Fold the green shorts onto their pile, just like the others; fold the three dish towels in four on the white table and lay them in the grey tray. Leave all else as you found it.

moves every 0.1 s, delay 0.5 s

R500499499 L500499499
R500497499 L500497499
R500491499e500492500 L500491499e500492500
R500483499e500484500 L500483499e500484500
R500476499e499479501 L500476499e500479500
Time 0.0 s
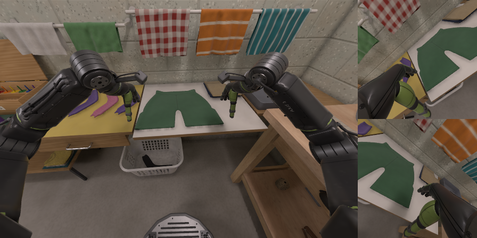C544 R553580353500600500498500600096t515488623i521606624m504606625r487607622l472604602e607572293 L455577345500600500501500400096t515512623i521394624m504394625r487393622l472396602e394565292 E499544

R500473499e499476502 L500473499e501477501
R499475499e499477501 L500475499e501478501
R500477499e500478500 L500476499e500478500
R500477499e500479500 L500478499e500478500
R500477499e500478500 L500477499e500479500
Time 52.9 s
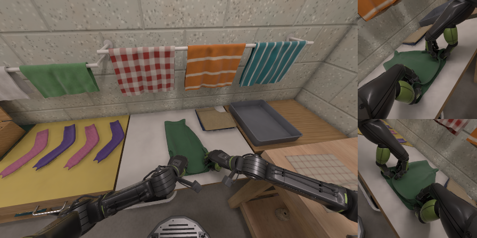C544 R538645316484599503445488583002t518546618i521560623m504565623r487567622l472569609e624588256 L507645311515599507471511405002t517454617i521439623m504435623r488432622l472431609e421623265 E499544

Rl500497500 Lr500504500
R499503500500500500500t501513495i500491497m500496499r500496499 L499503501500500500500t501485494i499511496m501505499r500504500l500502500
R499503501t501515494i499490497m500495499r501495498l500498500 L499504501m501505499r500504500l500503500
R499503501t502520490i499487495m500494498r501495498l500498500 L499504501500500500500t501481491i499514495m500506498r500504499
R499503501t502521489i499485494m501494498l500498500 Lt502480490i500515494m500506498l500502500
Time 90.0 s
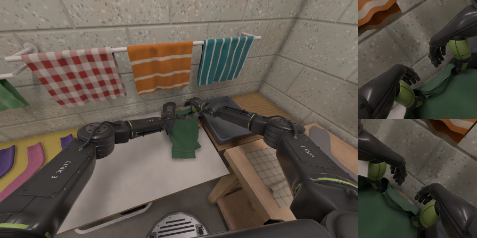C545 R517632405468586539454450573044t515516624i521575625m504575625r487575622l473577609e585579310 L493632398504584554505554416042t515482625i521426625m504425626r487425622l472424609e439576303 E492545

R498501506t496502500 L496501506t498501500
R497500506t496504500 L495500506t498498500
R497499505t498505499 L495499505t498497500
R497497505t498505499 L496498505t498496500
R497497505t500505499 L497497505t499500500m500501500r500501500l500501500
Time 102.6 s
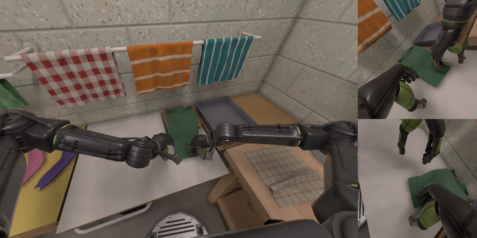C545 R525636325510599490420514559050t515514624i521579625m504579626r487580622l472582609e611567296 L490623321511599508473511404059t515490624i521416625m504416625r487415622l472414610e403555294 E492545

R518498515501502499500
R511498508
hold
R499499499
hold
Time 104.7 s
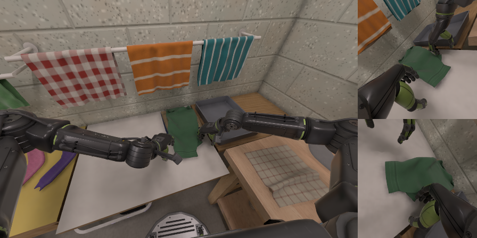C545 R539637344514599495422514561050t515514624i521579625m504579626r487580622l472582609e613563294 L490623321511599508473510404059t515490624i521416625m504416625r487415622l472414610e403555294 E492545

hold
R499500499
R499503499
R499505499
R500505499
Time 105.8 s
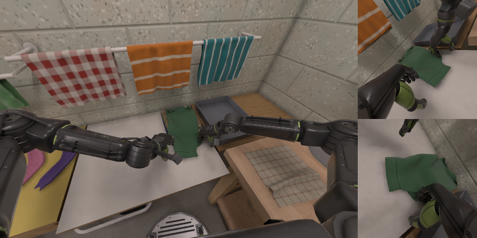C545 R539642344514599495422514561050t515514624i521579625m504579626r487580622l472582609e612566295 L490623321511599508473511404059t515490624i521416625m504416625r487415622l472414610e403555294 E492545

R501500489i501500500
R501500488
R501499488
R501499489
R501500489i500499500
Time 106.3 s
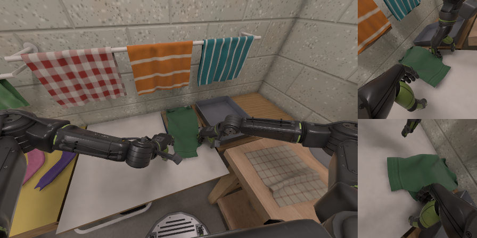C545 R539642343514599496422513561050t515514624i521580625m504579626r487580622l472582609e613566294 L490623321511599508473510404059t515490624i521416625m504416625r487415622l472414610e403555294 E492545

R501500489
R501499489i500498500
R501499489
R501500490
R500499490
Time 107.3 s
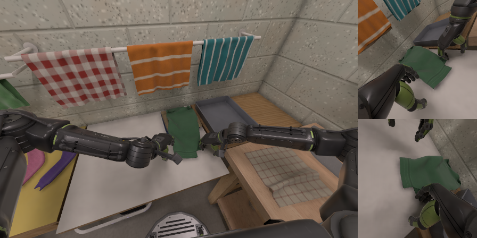C545 R540642333514599496422514561050t515514624i521579625m504579626r487580622l472582609e617566289 L490623321511599508473511404059t515490624i521416625m504416625r487415622l472414610e403555294 E492545

R498488498500501503500i499500500r500497500l500496500
R496486497500502504500t500505500i500497500m500498500r500494500l500494500
R494487497500502505500t500503500i500496500m500497500r500497500l500498500
R492490497500503505500t500506500m500499500r500496500l500497500
R488493496501504506500t500502500i500497500m500497500r500499500l500499500
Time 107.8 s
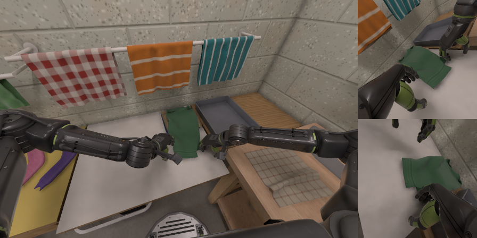C545 R540642330514599495422514561050t515514624i521579625m504579626r487580622l472582609e618566288 L490623321511599508473510404059t515490624i521416625m504416625r487415622l472414610e403555294 E492545

R481495495501505507500t500505500i500498500m500498500
R474496495502506507500t500501500i500497500m500496500r500499500l500499500
R471497495502506507500t500505500i500497500m500499500
R472499495502506507500t500499500i500501500
R478500496503504505500t500499500i500500501m500499500
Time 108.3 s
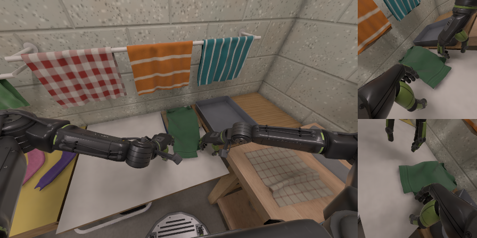C545 R537636330505600495424507565042t515519624i521575625m504576625r487574622l472577609e619565286 L490623321511599508473511404059t515490624i521416625m504416625r487415622l472414610e403555294 E492545

R483501497503503504500i500501500m500499500
R488505498502502503500i500499500
R492510498501501502500
R495512499501501501500
R496511499e496506502
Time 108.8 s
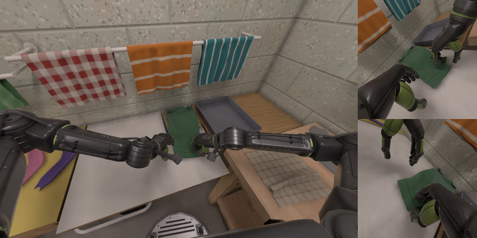C545 R524635328492600499431495572036t515523624i521573625m504573625r487573622l472575609e616570288 L490623321511599508473510404059t515490624i521416625m504416625r487415622l472414610e403555294 E492545

R498506499501500500500e498502502
R499501499501500500500e500500501
hold
R500499499
hold
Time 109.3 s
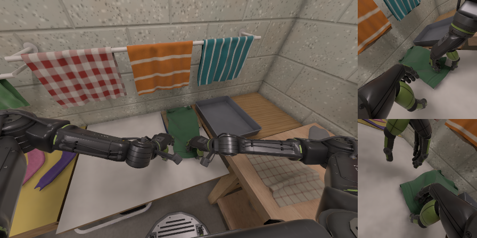C545 R519640327488599502433490574036t515521624i521573626m504572625r487573622l472575609e613576290 L490623321511599508473511404059t515490624i521416625m504416625r487415622l472414610e403555294 E492545

hold
R500499500
R501499500
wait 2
R499499499
hold
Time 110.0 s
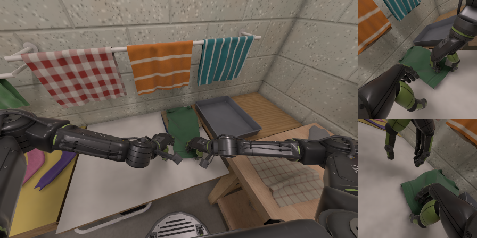C545 R519641327488599503433490574036t515521624i521573626m504572625r487573622l472575609e613577290 L490623321511599508473511404059t515490624i521416625m504416625r487415622l472414610e403555294 E492545

R499501499
R499504499
R499505499
R499504499
R499503499
R499503499
hold
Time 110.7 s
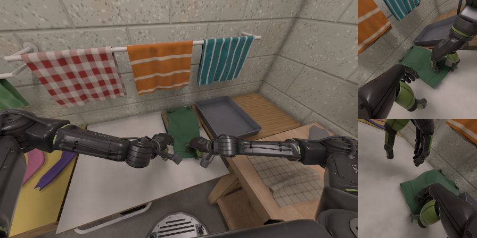C545 R519641328488599503433490574036t515521624i521573626m504572625r487573622l472575609e613577290 L490623321511599508473511404059t515490624i521416625m504416625r487415622l472414610e403555294 E492545

hold
hold
R500502498m500501501
hold
hold
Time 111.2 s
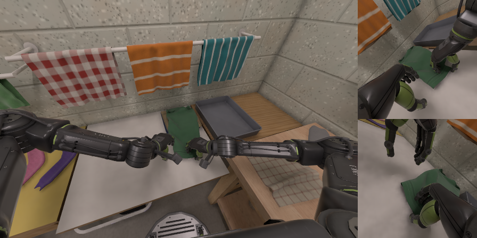C545 R519643328488599503433490574037t515521624i521573626m504572625r487573622l472575609e612578291 L490623321511599508473511404059t515490624i521416625m504416625r487415622l472414610e403555294 E492545

Ri500499500m501500500r500496500l500496500
R499502499501500501500t501505500i500497500m500498500r500494500l500493500
R498502500502500502500t501511498i500494499m500497499
R498502500502500502500t502519496i500490498m500495499r500497500
R499502500502500502500t501519495i500490497m500494498r500497500l500497500
R499501500502500502500t501513496i500492498m500494499r500497500l500497500
R499501500502500502500t500507498i500495499m500495499r500497500l500496500
R498501500502500501500t500504499i500497500m500496500r500497500l500497500
R498501500502501501500t500503500i500497500m500496500r500497500l500497500
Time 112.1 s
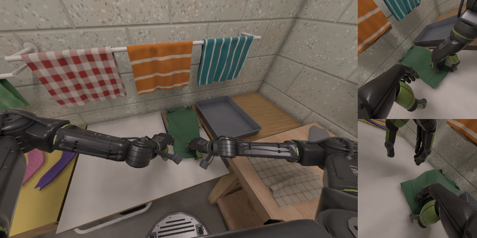C545 R518643328487599504433488574032t515524624i521570625m504571625r487568622l472570609e612578290 L490623321511599508473511404059t515490624i521416625m504416625r487415622l472414610e403555294 E492545

R499501500502501502500t500503500i500497500m500496500r500497500l500497500
R499501500502500502500t500504499i499496499m500496500r500497500l500497500
R499502500502500502500t500505499i499495499r500497500l500497500
R499502500t500506499i500494499m500497500r500497500l500497500
R499502500501500501500t500506498m500497499
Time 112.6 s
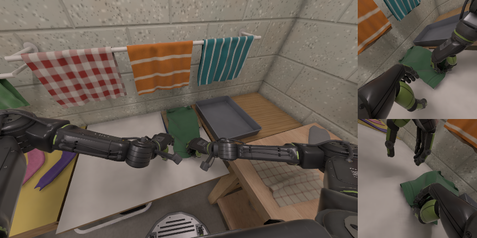C545 R518643329483598508434483573003t517543619i521558623m504564623r487563621l473565609e613580289 L490623321511599508473511404059t515490624i521416625m504416625r487415622l472414610e403555294 E492545

R498502500501500502500t500507498i500493498m500496500r500497500l500497500
Rt500508497i499492497
R500502499r500498501l500498500
R500502499500500500500t500508497m500498500l500498500
Ri500491497r500498500
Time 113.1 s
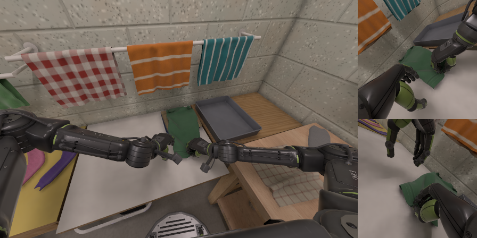C545 R517644330480597512435478572000t517544620i521558624m504559624r487558621l473560609e613581287 L490623321511599508473511404059t515490624i521416625m504416625r487415622l472414610e403555294 E492545

Rt500509497m500498499
Rm500497499
Ri499490497l500499500
Rr501498500
Rt500509496
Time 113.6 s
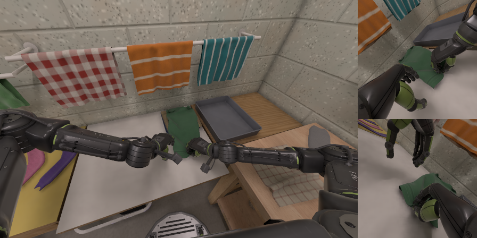C545 R516643330478597514435475572000t517544621i520558624m504556624r487555622l473557609e613582287 L490623321511599508473511404059t515490624i521416625m504416625r487415622l472414610e403555294 E492545

R501498500498501498500t500510496l500499500
R502493501496502497500
R502489503496503497500m501497500
R502487505497503497500i500489497r500499500
R503489507497503497500m500497499l500499500
R505492509498502498500t500511495m500497498r500499500
R506494514499502499500t500512495i499489496m500496498r500498500l500498500
R507495517499502499500
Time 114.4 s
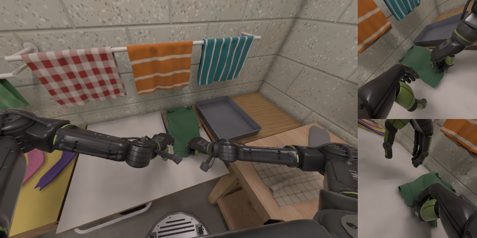C545 R517643331480597512435477573000t517544621i521557625m504555624r488553622l473555609e613581288 L490623321511599508473511404059t515490624i521416625m504416625r487415622l472414610e403555294 E492545

R507496517499502499500
R507497517499501499500
R505500514499501499500
R503502512
R502506509499500499500
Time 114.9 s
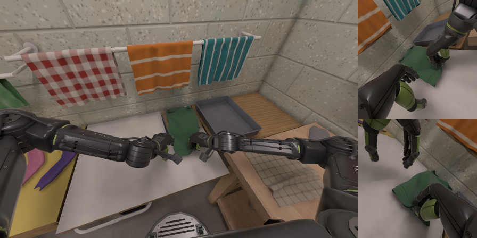C545 R520638335485599508438484577000t517544622i521556626m504554624r488551622l473553610e613577290 L490623321511599508473511404059t515490624i521416625m504416625r487415622l472414610e403555294 E492545

R501508507
R500506503
hold
hold
hold
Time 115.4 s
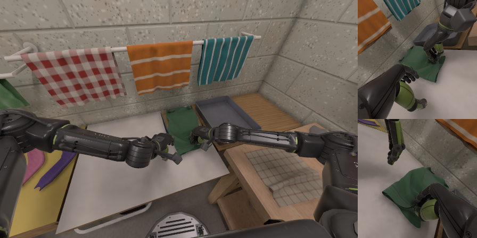C545 R523638343486599506440487579000t517544622i521556625m504554624r488550622l473552609e612574292 L490623321511599508473511404059t515490624i521416625m504416625r487415622l472414610e403555294 E492545

R499499500500501499500t500511496i499490496m500497499r500501500l500501500 L494496497501500500500
R499499500501502499500t499503499i499496498m500501500r499505500l499505500 L489493496502500501500r500501500
R499498500501503499500t499493502i500502500m500504501r500508500l500505500 L485491495502500501500
R499499500501504499500t498488502i500506500m500508501r500507499l500510500 L483490494502500501500
R499499500501504499500t499484503i500508500m500510501r500508500l500507500 L482489494503500502500e484490489
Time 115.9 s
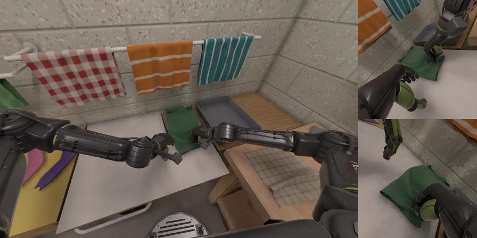C545 R523641346487599505440488579000t517544622i521556625m504554624r488550622l473552609e611575293 L490623321511599508473511404059t515490624i521416625m504416625r487415622l472414610e403555294 E492545

R498499500501504499500t499487501i500506500m500506500r500507500l500506500 L482489494503500502500e487489489
R497498500501505498500t500489500i500508500m500507500r500510501l500508500 L482489494502500501500
R497499499500505498500t500495500i500504500m500504500l500507500 L482489494502499501500
R496500499500505498500t500490500i500509500m500509500r500510500l500510500 L482489494503499501500
R496500499500505498500t500493500i500505500m500505500r500506500 L483489495503499501500
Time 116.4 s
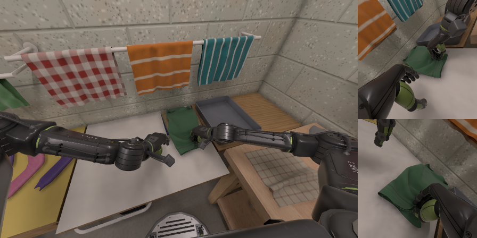C545 R524641347489599507443488582009t515536624i521560625m504560625r488558621l473560609e610576293 L483619319510599511473513405059t515490624i521416625m504416625r487416622l472414610e398553290 E492545

R495500499500504498500t500486499i500510500m500509500r500510500l500510500 L485490495503498501500
R495500499500504498500t500491499i500505500m500505500r500505500l500505500e492501507 L486491496502498501500
R495500499500504498500t500487499i500509500m500509500r500509500l500509500 L488492497502498501500
R496499499500503498500t500496500 L490493498
Rt500501501 L494496498
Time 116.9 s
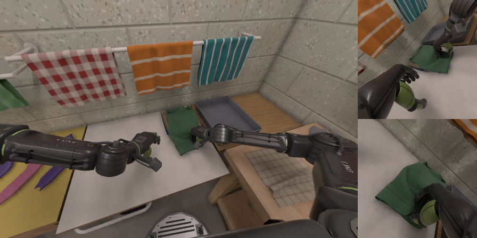C545 R522641347493599508451489586035t515521624i521570625m504571625r488571622l473573610e608578295 L474614317507598516473518405059t515490624i521416625m504416625r487416622l472414610e390550283 E492545

Rr500501500
hold
R500499499
Rt500501500
hold
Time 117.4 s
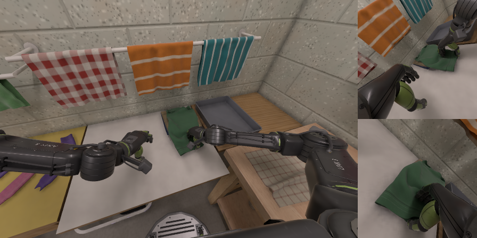C545 R520641347497600508456491589060t515507624i521581625m504582625r488582622l473585610e605580297 L467610316506598520476521405059t515490624i521416625m504416625r487416622l472414610e384548277 E492545

R500501499
R500504499
R500506499
R500505500
R500503500
Rt501501500
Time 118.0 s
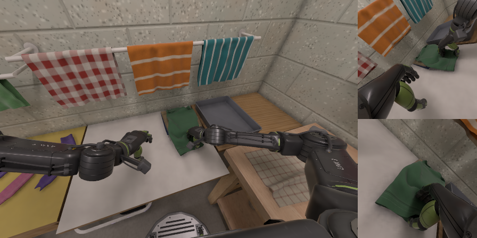C545 R520641347497600508456491589057t515511624i521582625m504582625r488583622l473585610e604580298 L467610315506598520475520405059t515490624i521416625m504416625r487416622l472414610e383548276 E492545

hold
hold
hold
Rt502502501
hold
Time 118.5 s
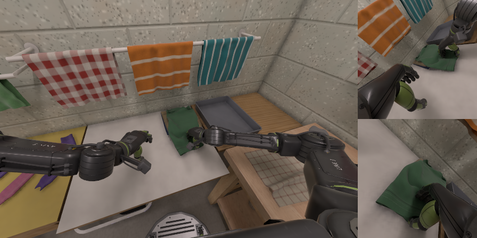C545 R520643347497600508456491589057t514510624i521582625m504582625r488583622l473585610e604581298 L467610316506598520475520405059t515490624i521416625m504416625r487416622l472414610e383548276 E492545

Rt502503501
hold
Rt502503500
hold
Rt501503500i500498500m500499500r500494500l500494500
R500503499502501501500t501511499i500494500m500497500l500493500
R500502500503501501500t501519498i500490499m500495499
R500502500503500501500t502521497i500489499m500493499r500497500l500497499
R500502501t502518497i500490499m500492499r500495500l500495500
R500501501502500501500i500491499m500492500r500493500l500493500
R499501500502500501500t500508499i500492499m500493500r500492500l499493500
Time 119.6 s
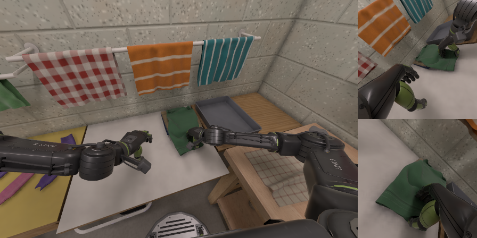C545 R520643347497600508456492589056t515511624i521581625m504582625r488580622l473581610e604581298 L467610316506598520475520405059t515490624i521416625m504416625r487416622l472414610e383548276 E492545

R499501500502500501500t500503500i500495499m500494500r500493500l500493500
R499501500i500496500m500495500r500494500l500495500 L500499499
R500502501501500501500t499499501i500498500r500495500l500495500
R500502501501500501500t500502500i500496500m500496500r500496500
R500503500501500501500r500497500l500497500
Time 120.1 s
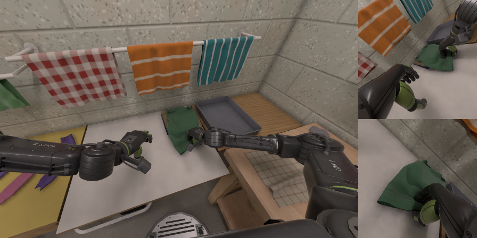C545 R520644348495599511457488589020t517534621i521567624m504571624r488571622l473572609e604582297 L467610315506598520475520405059t515490624i521416625m504416625r487416622l472414610e384548276 E492545

R500503501502501500500t500508498i500493499m500495499r500497500l500497500
R500503501502501500500t501509498r500497500
R500503500501500501500t501511497i499492498m500495499l500498500
R500502500501500501500t501510497i499492498m500495499r500497500l500498500
R500502500t501509497m500495499l500498500
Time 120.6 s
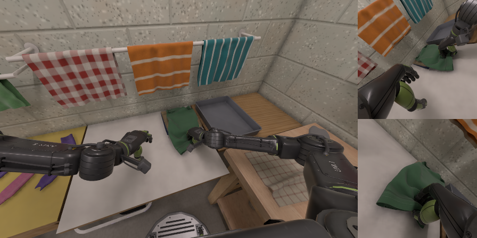C545 R519644349493599514457485589015t516535622i521563625m504566625r488563622l473565609e604583297 L467610316506598520475520405059t515490624i521416625m504416625r487416622l472414610e383548276 E492545

R500503501501500500500t501510497i500492498r500497500l500498500
R500503501502500501500i500491498m501495499l500498500
Rt501510497i500491497
R500503500501500500500t501511497i499490497m500495499r500498499l500498500
R500503501501500500500t501511496
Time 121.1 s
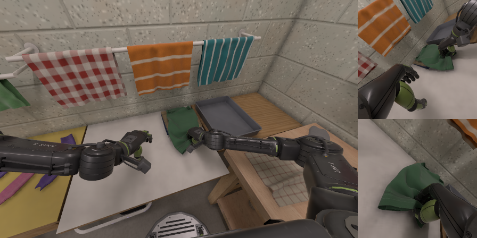C545 R519644350492598517457482588007t516539621i521561625m504562625r488560622l473561609e604584296 L467610316506598520475520405059t515490624i521416625m504416625r487416622l472414610e384548276 E492545

Ri499490497m500495498r500498500
Rt502512496r500498500l500499500
R501502500i500489496
Rl500499500
Rm500495498
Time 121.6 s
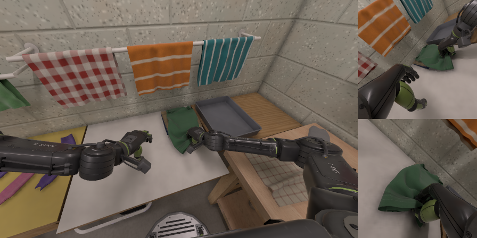C545 R518644351491598520457478588005t515540622i521560625m504560625r488557622l473558609e604585296 L467610316506598520475520405059t515490624i521416625m504416625r487416622l472414610e383548276 E492545

hold
Rr500499500
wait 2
R500498498500501500500
R500494497499501500500
R500489495498502499500
R499485494498502499500t501513495l500499500
R499485492498502499500i499489496
R500486490497503499500
R500486488496503498500
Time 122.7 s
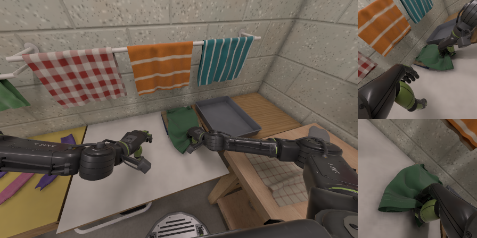C545 R518643350491598520458478588005t516540622i521560625m504559625r487555622l473557609e604585295 L467610316506598520475520405059t515490624i521416625m504416625r487416622l472414610e383548276 E492545

R500487488496503498500r500499500
R500488486496503498500m501495498
R501490485496503498500
R501491485496502498500
R501493487496502498500m500495498
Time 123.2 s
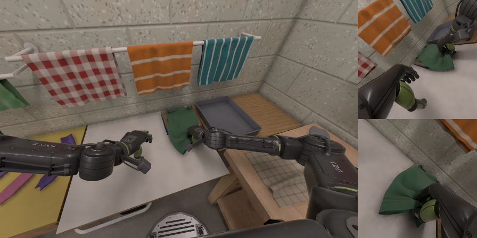C545 R518637347493598516461483590005t515540622i521560625m504559625r487555622l473556609e605583296 L467610315506598520475520405059t515490624i521416625m504416625r487416622l472414610e384548276 E492545

R501495492
hold
hold
hold
hold
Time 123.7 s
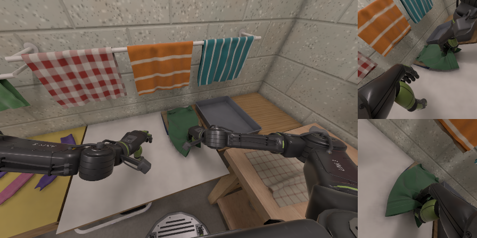C545 R519632339497600509465491593005t515540622i521560625m504559625r487555622l473556609e604581297 L467610315506598520475520405059t515490624i521416625m504416625r487416622l472414610e384548276 E492545

hold
R500498499
R499492501499501500500
R497485505497501500500
R496481507497501499500e494488511
R496480509497501499500
R495480511496501499500
